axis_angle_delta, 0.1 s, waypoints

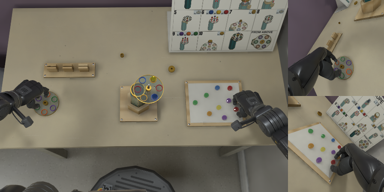R 512 -282 27, 0 0 -100, 88 47 0, 15, tips 15 25 125, 15 68 126, 7 44 75, -10 40 66, -22 39 60. L 352 420 52, 0 1 -100, -94 33 0, 17, tips 14 -24 124, 15 -70 125, 7 -43 74, -10 -41 66, -22 -39 59. Base. Camera 139 -16 1091, 30 7 -95, 25 -97 1

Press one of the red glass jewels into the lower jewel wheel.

right position: 0.0 0.0 -0.2; rotation: 0.00 -0.16 0.99 0.4; gripper: 1.5; thumb: 0.0 0.0 0.0; index: 0.0 0.0 0.1; middle: 0.0 0.0 0.0; ring: 0.0 0.0 0.0; little: 0.0 0.0 -0.1
left position: 0.0 0.1 -0.1; gripper: 1.7; thumb: 0.0 0.0 0.0; index: 0.0 0.1 0.0; middle: 0.0 0.0 -0.1; ring: 0.0 0.0 0.0; little: 0.0 0.0 -0.1
base: 0.0 0.0 0.0
